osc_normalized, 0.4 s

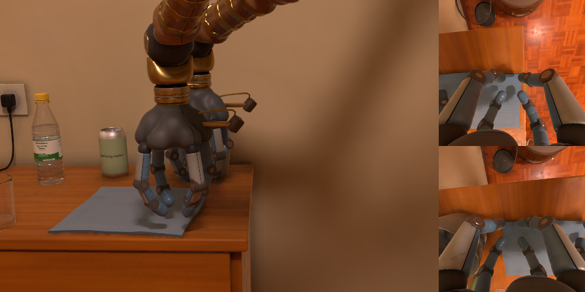R 594 -311 54, -1 0 -100, 77 64 0, 44, tips 0 -32 179, 32 0 179, 0 32 179, -32 0 179. L 613 -120 54, 0 0 -100, -64 76 0, 45, tips 0 32 179, 32 0 179, 0 -32 179, -32 0 179. Camera 456 726 369, 9 -97 -24, -100 -9 -3

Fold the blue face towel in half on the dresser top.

[0.019, -0.002, -0.115, 0.006, -0.011, 0.002, 0.54, 0.000, 0.000, 0.000, 0.000, 0.000, 0.000, 0.000, 0.000, 0.000, 0.000, 0.000, 0.000, 0.019, -0.027, -0.115, 0.000, 0.004, -0.003, 0.54, 0.000, 0.000, 0.000, 0.000, 0.000, 0.000, 0.000, 0.000, 0.000, 0.000, 0.000, 0.000]
